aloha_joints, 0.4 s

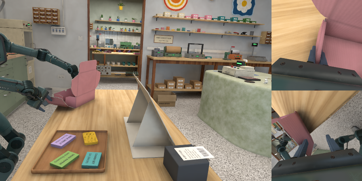R joints 31 78 -59 115 109 -31 51, 397 -228 852, 32 69 -65, -53 -44 -73, 62. L joints 75 20 -95 64 75 -42 13, 643 57 829, 44 -33 -84, -60 -80 0, 9. Torso joints 386. Base. Camera 523 -1438 1244, 31 92 -24, 95 -31 5
[1.312, 0.354, -1.658, 1.119, 1.306, -0.741, 0.219, 0.08, 0.533, 1.361, -1.034, 2.015, 1.903, -0.536, 0.894, 0.56, 0.386, 0.000, 0.000, 0.000]

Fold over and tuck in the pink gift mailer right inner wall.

[1.300, 0.352, -1.664, 1.115, 1.295, -0.726, 0.225, 0.04, 0.567, 1.351, -1.032, 2.035, 1.842, -0.552, 0.976, 0.56, 0.386, 0.000, 0.000, 0.000]
